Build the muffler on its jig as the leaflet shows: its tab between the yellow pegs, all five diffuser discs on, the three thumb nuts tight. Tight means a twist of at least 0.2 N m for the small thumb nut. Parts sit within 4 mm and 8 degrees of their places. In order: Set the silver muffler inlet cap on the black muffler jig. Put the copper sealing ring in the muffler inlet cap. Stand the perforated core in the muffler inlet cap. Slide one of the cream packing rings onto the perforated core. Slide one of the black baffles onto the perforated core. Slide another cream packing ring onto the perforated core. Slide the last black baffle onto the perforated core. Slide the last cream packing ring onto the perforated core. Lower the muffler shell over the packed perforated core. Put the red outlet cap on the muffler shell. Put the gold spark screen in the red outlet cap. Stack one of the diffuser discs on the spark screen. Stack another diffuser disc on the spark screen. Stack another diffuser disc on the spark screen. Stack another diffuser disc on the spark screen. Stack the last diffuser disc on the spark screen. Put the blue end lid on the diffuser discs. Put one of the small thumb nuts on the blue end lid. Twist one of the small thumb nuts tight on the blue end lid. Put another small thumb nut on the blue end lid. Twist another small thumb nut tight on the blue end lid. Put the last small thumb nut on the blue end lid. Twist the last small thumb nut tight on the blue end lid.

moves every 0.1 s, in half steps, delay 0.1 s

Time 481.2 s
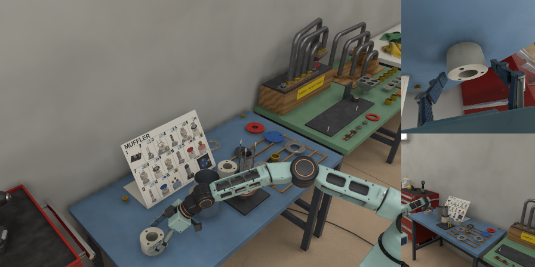C535 R452776479432573497505500400110e585703488

hold
R500500500
hold
hold
hold
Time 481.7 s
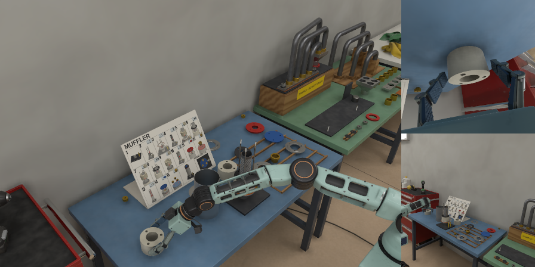C535 R452778479432573497505500400110e585704488

R500500500500500500477
hold
hold
hold
hold
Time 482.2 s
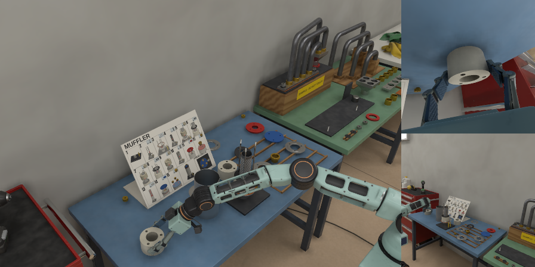C535 R452778479432573497505500400091e585704488

hold
hold
hold
R500500500500500500497
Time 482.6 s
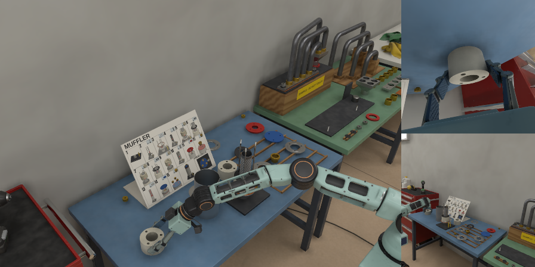C535 R452777479432573497505500400088e585704488

R500500500500500500496
R500500500500500500490
hold
R500502500499500502505
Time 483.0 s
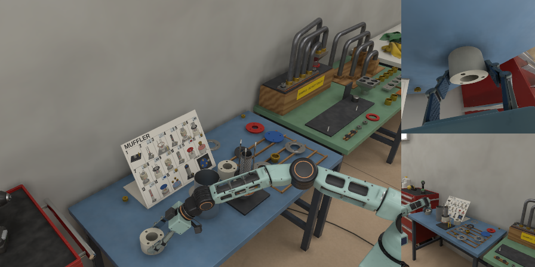C535 R452777479432573497505500400083e585704488

R500502500499500502506
hold
hold
R503482502
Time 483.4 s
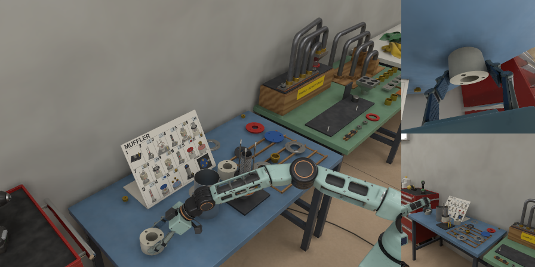C535 R452778479431573497505500400087e585704488

R510450507
R521422516
R533410523
R544410531
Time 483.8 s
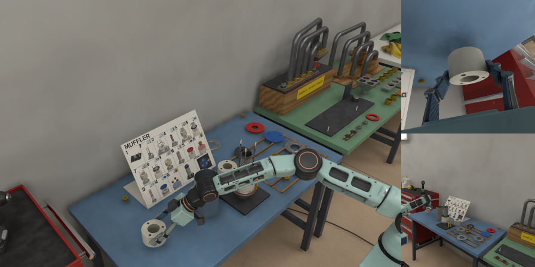C535 R455766481431573497505500400088e588697491

R552410534
R557412537e557440544
R558416540e560450543
R560420543e563452538
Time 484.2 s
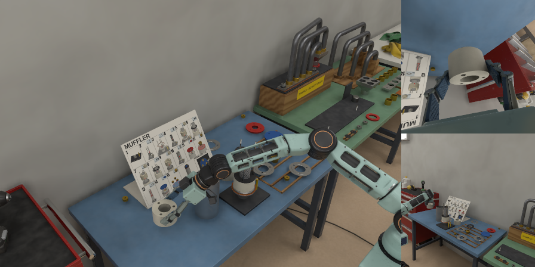C535 R467746489431572497505500400088e599681500

R563420543e565454535
R566422545
R564428544
R567428548
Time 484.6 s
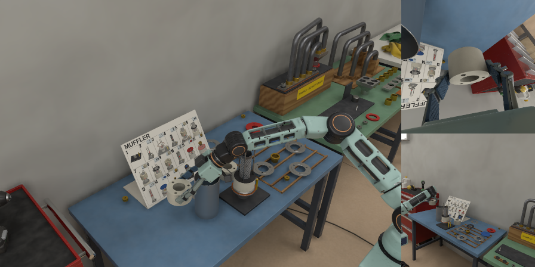C535 R481729499431572497505500400088e614671508

R569430547
R570432550e570478524
R570434550e567484522
R572438551e567484517
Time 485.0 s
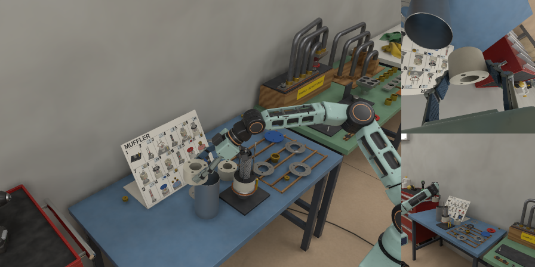C535 R496714509431572497505500400088e630663513

R575438553e568486516
R575440553e568488513
R577444554499500497500e566492512
R580446554e565496511
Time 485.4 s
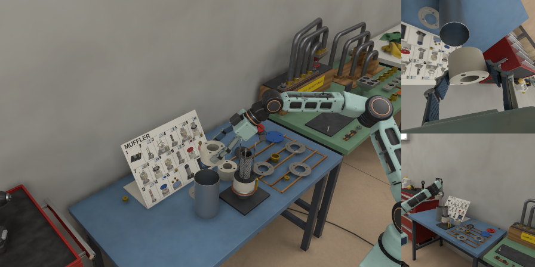C535 R512701521431573497505500400088e645660516

R580450557
R581458559
R584462561
R580470557e557512508
